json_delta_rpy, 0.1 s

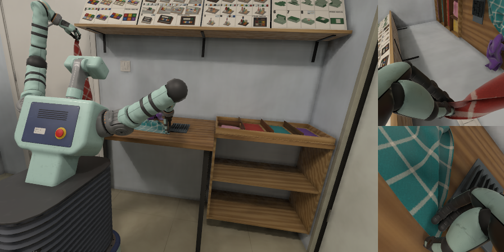R 444 -367 816, -21 0 -98, 98 5 -21, 18, tips 12 24 104, 19 55 105, 4 55 105. L 505 228 1327, 79 6 -62, -8 100 0, 0, tips 12 -33 105, 17 -39 104, 4 -39 106. Base. Camera -602 -660 1158, 95 14 -27, 17 -98 6

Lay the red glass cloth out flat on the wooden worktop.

{"right": {"position": {"x": -2.5, "y": -6.7, "z": 0.4}, "rotation": {"roll": -0.1, "pitch": 0.2, "yaw": -0.5}, "grip": 0.23, "index": {"index_x": -1.0, "index_y": 0.1, "index_z": -0.3}}}
